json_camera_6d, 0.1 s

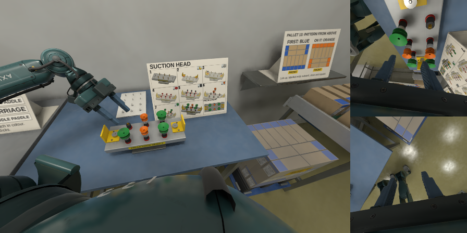R 480 6 242, 0 69 72, 85 39 -37, 54. L -192 -7 417, 59 66 47, 25 -70 67, 54. Base. Head 15 46. Camera 1339, 0 -69 -72
{"right": {"position": [0.480, 0.006, 0.242], "rotation": [0.534, -0.610, 0.585, 0.846, 0.386, -0.368], "gripper": 0.054}, "left": {"position": [-0.192, -0.007, 0.417], "rotation": [-0.770, 0.280, 0.574, 0.250, -0.695, 0.674], "gripper": 0.054}, "base": [0.000, 0.000, 0.000], "head": [0.262, 0.803]}

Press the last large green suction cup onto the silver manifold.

{"right": {"position": [0.480, 0.006, 0.242], "rotation": [0.534, -0.611, 0.585, 0.846, 0.386, -0.368], "gripper": 0.054}, "left": {"position": [-0.192, -0.007, 0.417], "rotation": [-0.770, 0.281, 0.572, 0.249, -0.694, 0.676], "gripper": 0.054}, "base": [0.011, -0.026, 0.128], "head": [0.262, 0.803]}
